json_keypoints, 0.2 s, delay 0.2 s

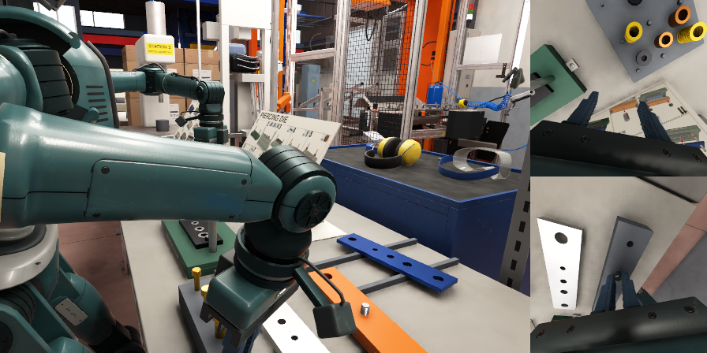R 242 -462 53, -15 25 -96, -87 -50 0, 12. L 405 140 112, 0 0 -100, 71 71 0, 67. Base. Camera 127 -758 337, 43 87 -25, 90 -44 1
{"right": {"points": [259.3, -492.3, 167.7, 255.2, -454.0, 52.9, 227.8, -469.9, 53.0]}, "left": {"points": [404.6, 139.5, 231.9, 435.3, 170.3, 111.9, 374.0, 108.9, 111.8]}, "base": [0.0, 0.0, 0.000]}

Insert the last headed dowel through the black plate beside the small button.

{"right": {"points": [273.3, -476.3, 214.1, 264.4, -440.8, 99.3, 246.7, -451.1, 99.4]}, "left": {"points": [404.6, 139.8, 231.8, 435.4, 170.7, 111.9, 374.1, 109.2, 111.8]}}
